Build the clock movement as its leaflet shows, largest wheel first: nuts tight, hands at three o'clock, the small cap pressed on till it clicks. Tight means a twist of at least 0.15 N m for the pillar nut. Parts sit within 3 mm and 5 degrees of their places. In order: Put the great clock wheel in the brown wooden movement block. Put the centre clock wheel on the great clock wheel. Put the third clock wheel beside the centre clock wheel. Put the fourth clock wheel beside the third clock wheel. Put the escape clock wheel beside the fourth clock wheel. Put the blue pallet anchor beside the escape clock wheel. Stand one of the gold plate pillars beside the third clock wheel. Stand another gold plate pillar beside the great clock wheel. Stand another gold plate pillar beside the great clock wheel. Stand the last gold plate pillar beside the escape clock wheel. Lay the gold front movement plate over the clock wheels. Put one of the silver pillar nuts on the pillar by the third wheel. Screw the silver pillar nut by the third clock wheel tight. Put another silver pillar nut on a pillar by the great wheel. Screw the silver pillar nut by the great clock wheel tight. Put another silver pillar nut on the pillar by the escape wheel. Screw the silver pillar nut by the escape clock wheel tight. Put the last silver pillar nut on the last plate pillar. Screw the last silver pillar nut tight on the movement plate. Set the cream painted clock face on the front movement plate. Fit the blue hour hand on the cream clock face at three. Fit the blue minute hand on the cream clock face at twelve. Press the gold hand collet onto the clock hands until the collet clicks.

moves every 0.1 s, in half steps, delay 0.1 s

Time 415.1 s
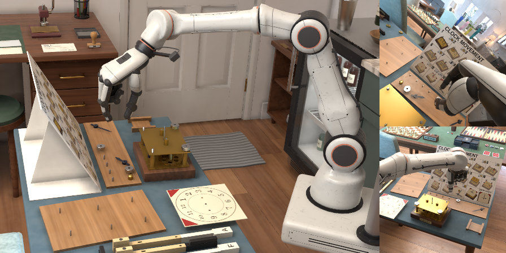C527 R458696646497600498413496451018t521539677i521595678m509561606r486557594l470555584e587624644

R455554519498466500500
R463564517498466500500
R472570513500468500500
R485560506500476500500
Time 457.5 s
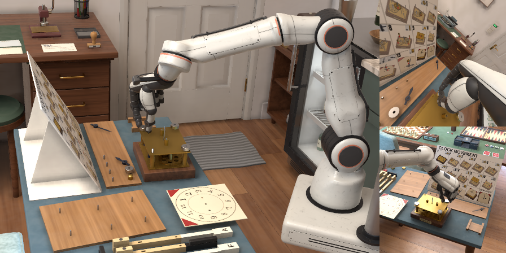C527 R477705651500600500446500584007t514547676i523587678m509564589r486561580l469559572e600618633

Rt500499500i500501500
Rt500498500i500501500
Rt500497500i500501500
R502500501t501493500i499504499m500499502r500499502l500499502
Rt505493500i499505499m500500503r500500505
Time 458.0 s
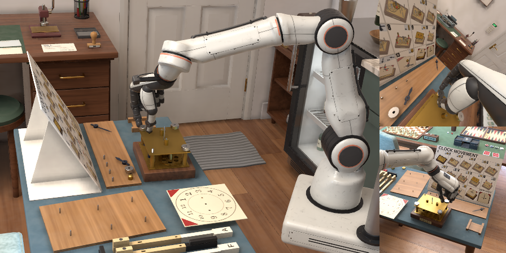C527 R477705652500600500447500585011t514544676i523590679m509564589r486561580l469559572e600618633

Rt507493500m500498510r500497508l501497507
Rt507496501i499501500m500499507r500499504l501499504
Rt506498501m500497507r500496506l501498507
Rm500498505r500497505l501499506
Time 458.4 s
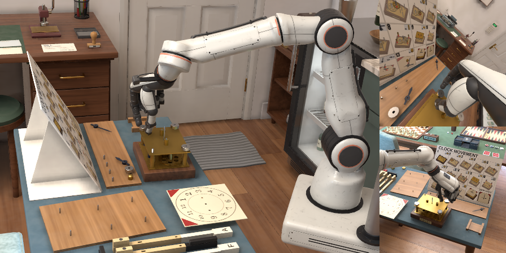C527 R477705652500600500446501584019t521538676i522594678m509562598r486559587l469557578e600618633

Rm500499505
Rt502500500r500500503
Rt502501500m499501502r500501502l500500501
Rt500502500i500498500m499502503r500501502
R502498501t498503499i500497499r500501501
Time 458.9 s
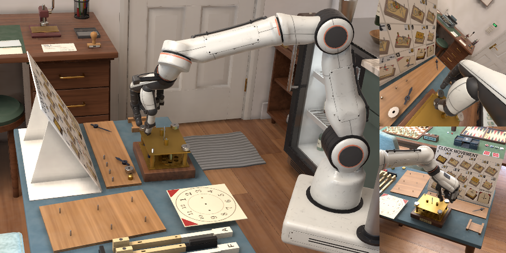C527 R477705652500600499446501584018t524537677i522594678m509560603r486556592l470556584e600618633

R502496501500494500500t499510498i501490498m500501499r500501498l501500498
R502494501500466500500t500517496i502484496m500500495r500500496l501501496
R502492501498438500500t501519495i503482495r500500496
R504492499498432500500t500510497i502488496m500500495r500500496l501501496
